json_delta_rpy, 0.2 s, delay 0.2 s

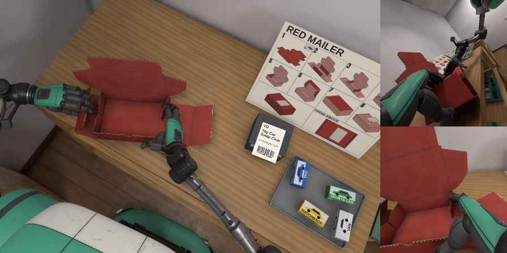R 453 163 54, 1 77 -63, 100 2 5, 96, tips 15 -26 115, 24 121 114, -1 130 110, -13 124 111, -29 119 90. L 391 383 79, 23 -59 -77, -28 72 -64, 61, tips 16 -11 124, 21 -89 126, 4 -85 125, -13 -88 122, -27 -85 109. Base. Camera 200 -77 960, 31 13 -94, 43 -90 2

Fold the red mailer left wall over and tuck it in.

{"left": {"position": {"x": 3.5, "y": -11.1, "z": -0.1}, "rotation": {"roll": 5.4, "pitch": 2.1, "yaw": 0.1}, "grip": 0.52}}
